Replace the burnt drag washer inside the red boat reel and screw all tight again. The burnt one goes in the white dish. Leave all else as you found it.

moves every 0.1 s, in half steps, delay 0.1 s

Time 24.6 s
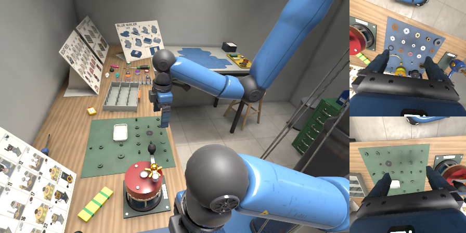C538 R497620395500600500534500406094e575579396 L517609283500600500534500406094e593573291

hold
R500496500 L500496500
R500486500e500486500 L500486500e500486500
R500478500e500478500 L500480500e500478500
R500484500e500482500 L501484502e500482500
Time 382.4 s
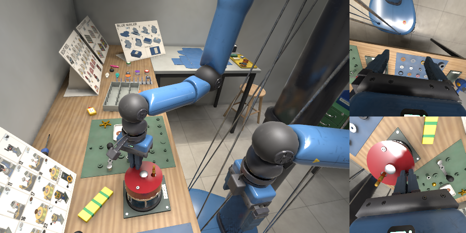C538 R480633347500600500408500538009e537577404 L551618309500600500521500402094e631556312

R502502503502524499500
R502502503502508499500
hold
hold
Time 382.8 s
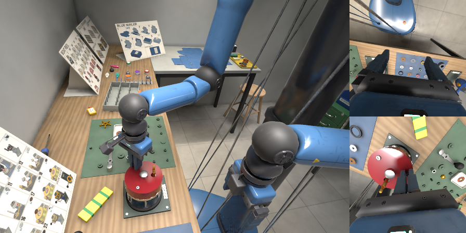C538 R480633347500600500418500558009e537577404 L551618309500600500521500402094e631556312

R502502503500500500514
R502502503500500500507
hold
hold
hold
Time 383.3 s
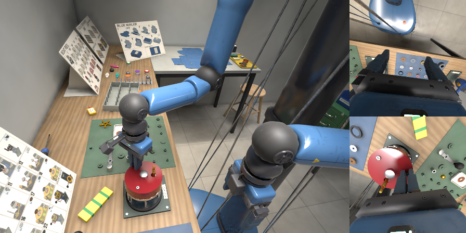C538 R480633347499600499418500558010e537577404 L551618309500600500521500402094e631556312

hold
R500498500500492500500
R499498498500478500500
R500500500502452499500
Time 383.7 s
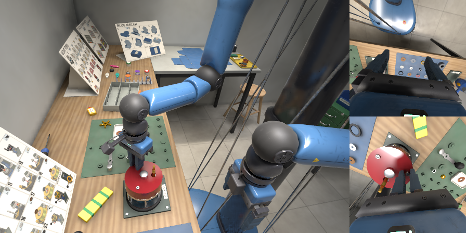C538 R481633348500600500417500556016e537577404 L551618309500600500521500402094e631556312

R500500500502420499500
R500500500500400500500
R500500500500394500500
R500500500500394500500
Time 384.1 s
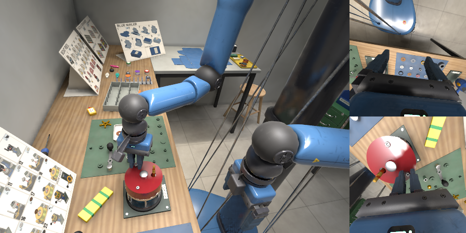C538 R480633348500600500400500504016e537577404 L551618309500600500521500402094e631556312

R500498500500394500500
R500498500500396500500
R500500500500394500500
R500500500500394500500
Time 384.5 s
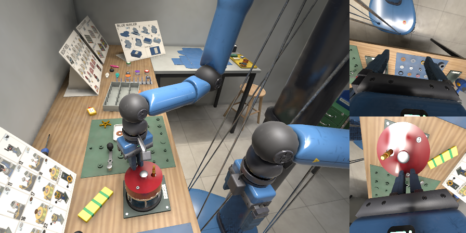C538 R480633348500600500428500431016e537577404 L551618309500600500521500402094e631556312

R500500500500394500500
R500500500500394500500
R500500500502396499500
R500500500502396499500
